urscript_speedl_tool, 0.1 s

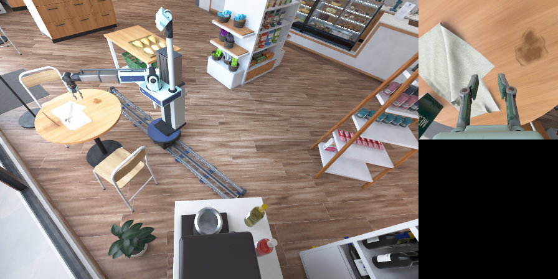R -1152 1297 1445, 0 100 0, 89 0 46, 40. Base. Camera 1411, 8 78 62, 99 -11 0

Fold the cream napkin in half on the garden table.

speedl(in_tool([-0.040, 0.016, 0.149, -0.06, -0.06, 0.10]), a=5)
rq_move(149)
set_base([0.000, 0.000, 0.00])
